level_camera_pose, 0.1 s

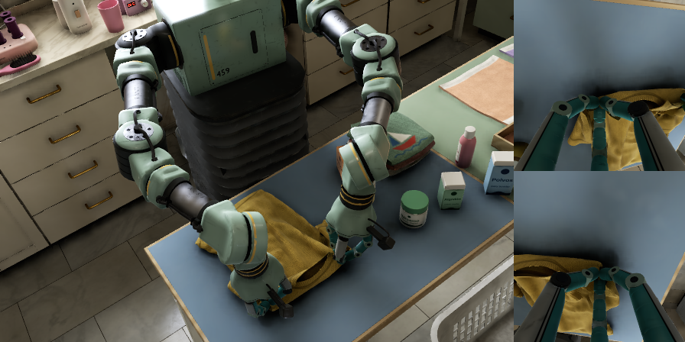R -86 845 508, 7 99 12, -100 7 -7, 2, tips 0 -9 145, 6 5 145, -8 5 145. L 69 845 599, -17 98 -11, -42 -17 -89, 1, tips 0 9 145, 8 -4 144, -7 -4 145. Base. Camera 1704, -9 70 71, 99 12 0
R479711377507599512400507493002t500500500i500500500m500500500 L517711400483598489458483411001t500500500i500500500m500500500 B500500500

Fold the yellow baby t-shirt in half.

R479714375507599512400508494014t500519489i477486482m522486483 L518714398483598489458482411012t500482489i478512484m523513482
